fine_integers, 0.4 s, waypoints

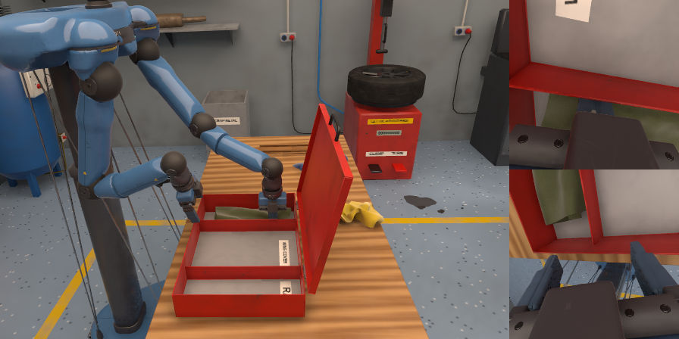R 293 -176 133, 14 37 -92, 0 -93 -38, 90. L 549 -126 22, 0 -1 -100, -100 1 0, 2. Base. Camera 547 -1280 834, -4 89 -45, 100 3 -4
29285,-17597,13288,-27481,368,-1969,8975,54886,-12563,2211,22082,-22256,69,241,0,0,0

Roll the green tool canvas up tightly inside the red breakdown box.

29290,-17646,13287,-27475,368,-1974,8975,54934,-12005,5510,21690,-21694,1037,0,1,-8,2
